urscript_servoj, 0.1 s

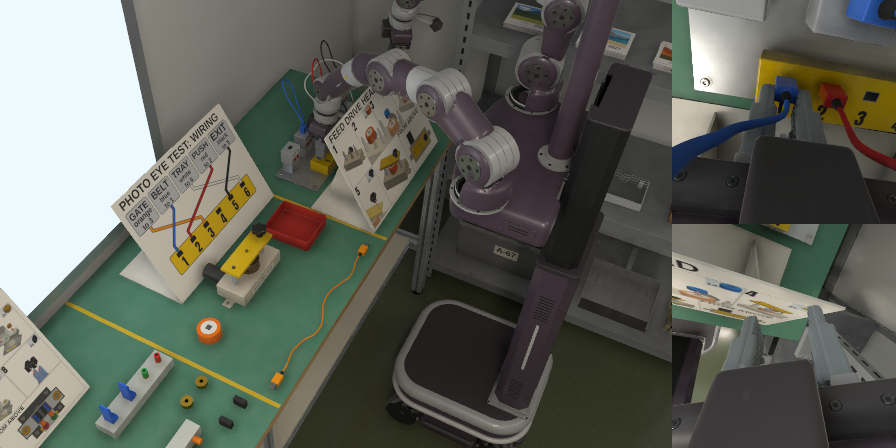R joints -8 -8 47 90 -18 44 -11, 436 -188 316, 19 -19 -96, 49 -83 26, 40. L joints -22 62 27 46 -2 41 24, 553 -9 69, 8 0 -100, -1 -100 0, 17. Torso joints 810. Base. Camera -186 1374 1456, 31 -61 -73, -89 -46 1
servoj([-0.1315, -0.1372, 0.8162, 1.5622, -0.3202, 0.7618, -0.1975]) # right
rq_move(147) # right
servoj([-0.3919, 1.0788, 0.4705, 0.8015, -0.0401, 0.7201, 0.4150]) # left
rq_move(209) # left
set_torso([0.810])
set_base([0.000, 0.000, 0.0000])

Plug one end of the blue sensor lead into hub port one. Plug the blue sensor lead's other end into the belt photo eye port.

servoj([-0.1306, -0.1339, 0.8142, 1.5585, -0.3193, 0.7640, -0.1995]) # right
servoj([-0.3991, 1.0466, 0.5236, 0.8398, -0.0733, 0.6261, 0.4500]) # left
rq_move(255) # left
set_base([0.000, 0.000, 0.0001])
